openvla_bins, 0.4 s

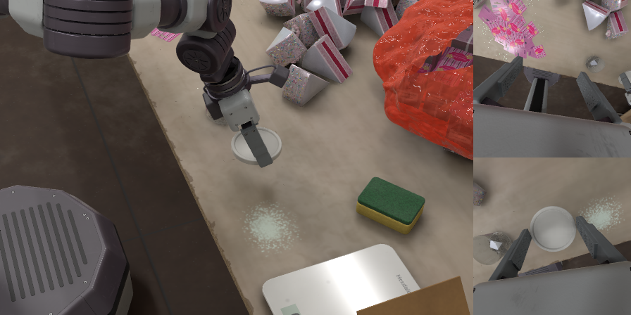R 34 -28 1278, 34 61 71, 23 68 -70, 85. L -68 -457 1418, 0 71 70, 36 66 -66, 104. Camera 964, -1 -71 -70

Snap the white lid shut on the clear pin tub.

107 70 170 127 116 116 181 128 128 128 128 128 128 255
